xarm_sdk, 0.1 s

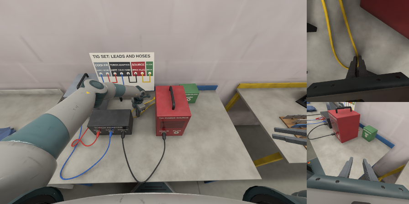R 379 -629 1103, 53 55 -64, 72 -70 -1, 39. L 667 129 834, -9 12 -99, -80 -60 0, 7. Base. Head 0 50. Camera 131 -4 1650, 64 0 -77, 0 -100 0
right.set_servo_cartesian([379.0, -629.4, 1102.5, -179.5, -50.3, 45.4])
right.set_gripper_position(262)
left.set_servo_cartesian([666.7, 129.3, 833.7, 180.0, 8.8, -53.0])
left.set_gripper_position(47)
base.move(0.0, 0.0, 0.0)
head.move(-0.1, 50.0)

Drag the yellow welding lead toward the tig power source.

right.set_servo_cartesian([379.2, -629.5, 1102.5, -179.5, -50.3, 45.4])
left.set_servo_cartesian([665.5, 129.8, 859.0, 180.0, 8.8, -52.9])
left.set_gripper_position(2)
base.move(-0.1, 0.0, 0.0)
